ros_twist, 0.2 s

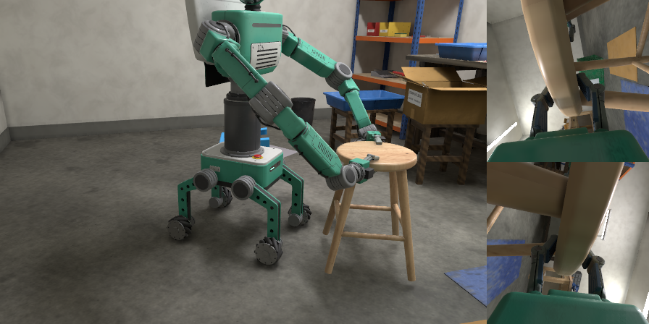R 585 -108 461, 33 95 -1, 1 1 100, 32. L 565 103 463, 34 -94 -1, 0 1 -100, 32. Base. Camera 773 -1531 922, -42 85 -32, 89 45 0

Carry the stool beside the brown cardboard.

right_twist: {linear: {x: 0.016, y: 0.011, z: -0.072}, angular: {x: 0.00, y: 0.00, z: 0.00}}
right_gripper: {position: 0.000}
left_twist: {linear: {x: 0.020, y: 0.008, z: -0.073}, angular: {x: 0.00, y: 0.00, z: 0.00}}
left_gripper: {position: 0.000}
cmd_vel: {linear: {x: 0.000, y: 0.000}, angular: {z: 0.00}}
